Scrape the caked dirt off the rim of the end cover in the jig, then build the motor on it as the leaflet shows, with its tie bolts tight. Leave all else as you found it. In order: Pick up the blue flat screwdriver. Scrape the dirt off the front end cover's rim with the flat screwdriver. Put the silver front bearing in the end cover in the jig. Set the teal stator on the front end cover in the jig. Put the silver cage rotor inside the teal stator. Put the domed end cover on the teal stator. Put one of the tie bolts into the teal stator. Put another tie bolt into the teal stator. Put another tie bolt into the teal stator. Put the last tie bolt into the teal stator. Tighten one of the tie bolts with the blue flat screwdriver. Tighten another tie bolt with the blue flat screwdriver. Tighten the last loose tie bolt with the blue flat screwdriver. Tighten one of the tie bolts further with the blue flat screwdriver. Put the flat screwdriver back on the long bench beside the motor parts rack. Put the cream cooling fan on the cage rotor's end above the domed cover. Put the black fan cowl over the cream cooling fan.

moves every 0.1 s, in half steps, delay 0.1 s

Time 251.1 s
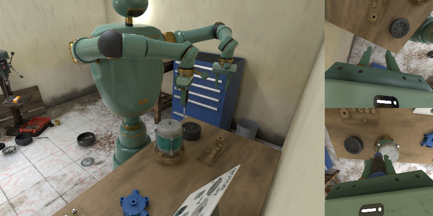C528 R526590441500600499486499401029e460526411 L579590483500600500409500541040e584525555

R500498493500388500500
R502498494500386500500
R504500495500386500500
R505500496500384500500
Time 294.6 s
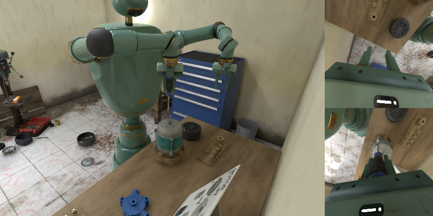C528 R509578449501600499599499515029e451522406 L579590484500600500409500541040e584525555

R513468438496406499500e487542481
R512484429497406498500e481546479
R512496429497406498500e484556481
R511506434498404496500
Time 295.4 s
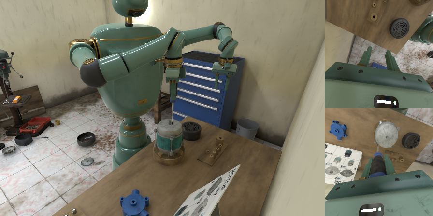C528 R513578423506600501498499600029e446548400 L579590483500600500409500541040e584525555

R498540486501410496500e491566506
R499540492501426498500e494552508
R498536496500446500500
R499520502498472499500
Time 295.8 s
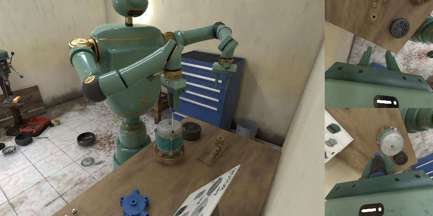C528 R513587421506600506445499583029e445560402 L579590483500600500409500541040e584525555

hold
hold
hold
hold
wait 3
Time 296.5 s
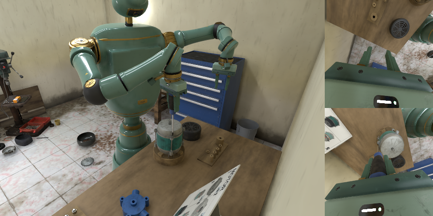C528 R513588421506600505442499581029e444561402 L579590483500600500409500541040e584525555

hold
R497504500
R496510499
R496510499
R497508500500508500500
R499506502502548501500
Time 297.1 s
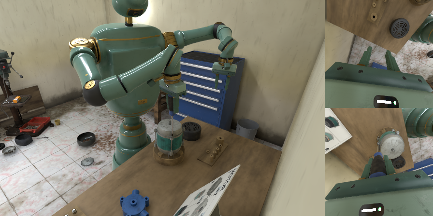C528 R512589421507600505442500581029e444563402 L579590483500600500409500541040e584525555

R499506502502594501500
R499506502502614501500e492468487
R499506502502616501500
R499506502502618501500
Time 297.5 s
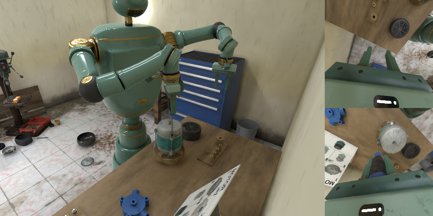C528 R512589421509600500508500600029e442555399 L579590484500600500409500541040e584525555

R499506502502620501500
R499506502502618501500e508456499
R500506500502616501500
R499506502502618501500
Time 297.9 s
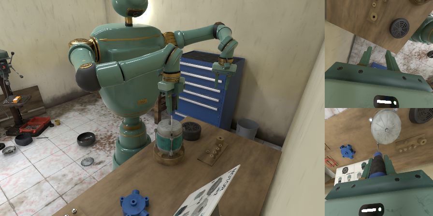C528 R512589422506600493583499556029e443544399 L579590484500600500409500541040e584525555

R499506502500618500500
R499506502500618500500
R500506500500620500500
R500506500500618500500
